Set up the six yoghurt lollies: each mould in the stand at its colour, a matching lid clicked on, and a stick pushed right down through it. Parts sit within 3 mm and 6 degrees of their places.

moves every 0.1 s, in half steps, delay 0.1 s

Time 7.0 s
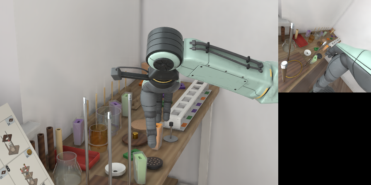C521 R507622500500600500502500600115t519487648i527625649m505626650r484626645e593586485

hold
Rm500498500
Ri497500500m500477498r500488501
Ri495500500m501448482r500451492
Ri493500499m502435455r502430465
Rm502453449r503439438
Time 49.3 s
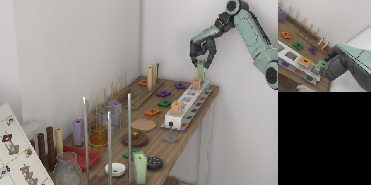C521 R562642696500600501407500536011t519534648i521575650m508554575r487552567e622627621

hold
R500498500497500503500
R501500502493500504500
R501502504492500502500
R501500504490500503500
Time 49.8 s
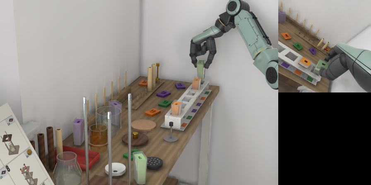C521 R562642696498600497407499536011t519534648i521575650m508554575r487552567e622626622

R501500504491500505500
R501502504491500505500
R501502504490500503500
R501500504492500502500
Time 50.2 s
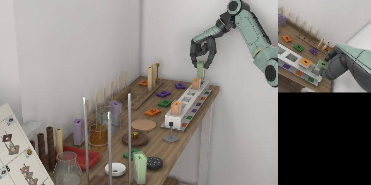C521 R562642696496600491407499536011t519534648i521575650m508554575r487552567e622626624

R501500502
Rt503514497
hold
hold
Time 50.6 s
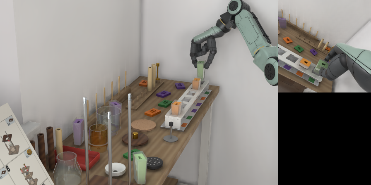C521 R562643697495599488407500536011t520534648i521575650m508554575r487552567e622625626

R500502500
R500506500
R499510498
R499510498
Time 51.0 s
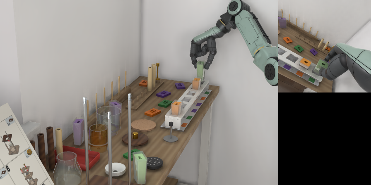C521 R562644697495599488407500536011t521534648i521575650m508554575r487552567e622626625

R499510498
R500510500
R500510500
R500508500
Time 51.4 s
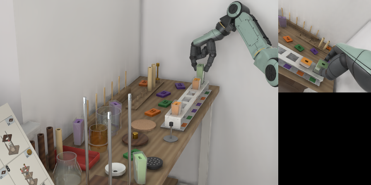C521 R562646696495599488407500536011t521534648i521575650m508554575r487552567e622626624

R500508500
R500510500
R500510500
R500508500
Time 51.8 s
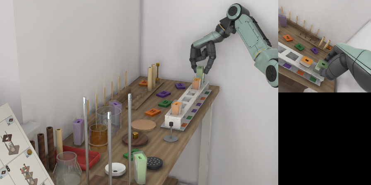C521 R562648696495599488407500536011t521534648i521575650m508554575r487552567e622626623

R500508500
R500510500
R500510500
R500510500t500514496i502485495
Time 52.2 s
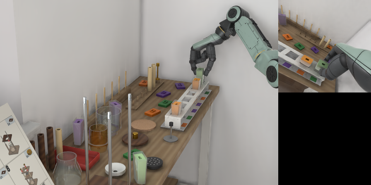C521 R562650696495599488407500536011t521534648i521575650m508554575r487552567e623626623

R500510500
R500510500
R500510500
R500510500
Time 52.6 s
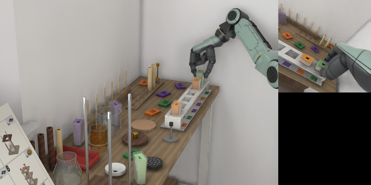C521 R562653697495599488407500536011t519534648i521574650m508554575r487552567e623627622

R500510500
R500510500
R499508498
R499508498
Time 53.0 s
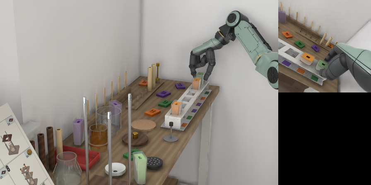C521 R562655697495599488407500537011t519534648i521574650m508554575r487552567e623627621

R499508498
R500498500
hold
R500500500t503515496i502486496
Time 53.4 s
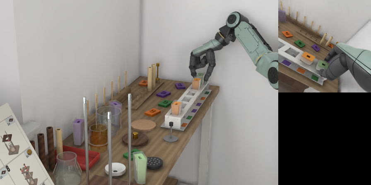C521 R562655697495599488407500537011t519533648i521574650m508554575r487552567e623627621

hold
hold
hold
Rt501510498i501491497
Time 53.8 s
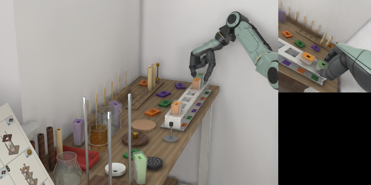C521 R562656696495599488407500537011t520534648i521574650m508554575r487552567e623627621

Rt500502500i500498500
Rt500499500i500501500
hold
Rt500499500i500501500
hold
Rt500497500i499503500
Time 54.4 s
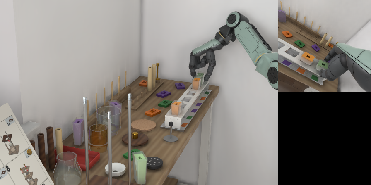C521 R562655696495599488407500536015t519532649i521576650m508554575r487552567e623627621

Rt501492500i499509500m500499505r500498504
Rt500492500r500497507
Rt500496500m500499509r500497508
Rm500500507r500498508
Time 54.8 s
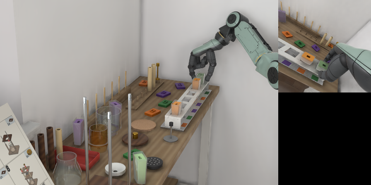C521 R562655696495599488407500536025t520524649i520585650m508553580r487550572e623627621

Rt500502500m500500508
R500498500m500499504
R500488500m500500503r500500502
R500476500
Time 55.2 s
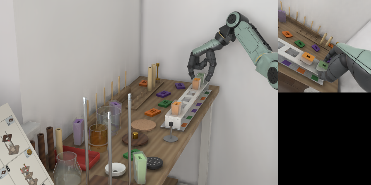C521 R562655696495599488407500536024t520526649i520586650m508552588r487548579e623627622

R500466500
R500458500m499500501
R499452498
R497452497
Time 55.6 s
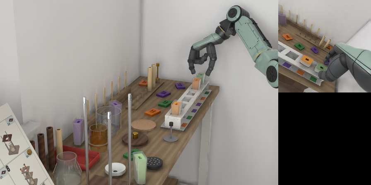C521 R562647696495599488407499537024t520526649i520586650m508552589r487548580e622626624

R492460494
R487472489
R485480485
R483486484500496500500
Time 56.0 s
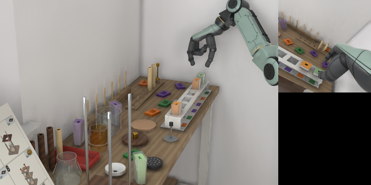C521 R560639695495599488407499536024t520526649i520586650m508552589r487548580e621625626

R482490482502492501500
R480494481502488501500
R472498475502488501500
R461500465502488501500
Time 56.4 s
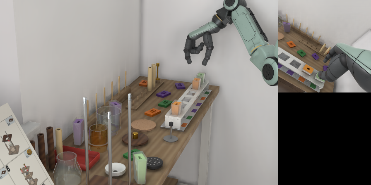C521 R555637690495599489405498530024t520526649i520586650m508552589r487548580e619625625

R454500455502486501500
R448500448502484501500
R443500448504482501500
R443498448504482501500
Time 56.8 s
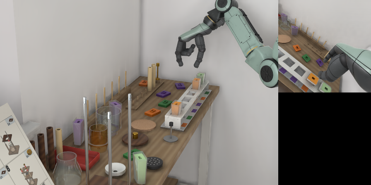C521 R546637681496599491402497521024t520526649i520586650m508552589r487548580e617626622

R443498446502482501500
R441500446503482503500
R443500448503482503500
R443500448502484501500
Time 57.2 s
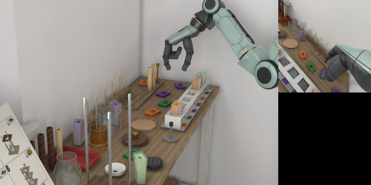C521 R532637668496600494400496505024t520526649i520586650m508552589r487548580e611626619

R443500446502484501500
R443500446503482503500
R443498448505482503500
R443498448505482503500
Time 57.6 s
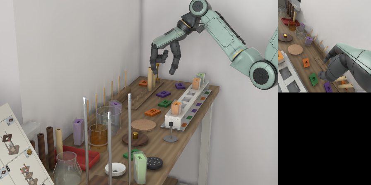C521 R521637657496600496400496493024t520526649i520586650m508552589r487548580e607625617

R443498446503482503500
R443500446502484501500
R443498448502484501500
R443498448503482503500
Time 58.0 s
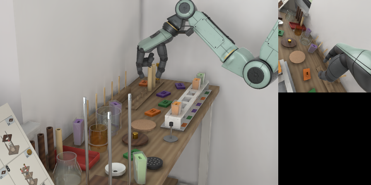C521 R508637645496600499402496479024t520526649i520586650m508552589r487548580e600623616

R443500448505482503500
R443500448505482503500
R445500447503482503500
R449500452502484501500
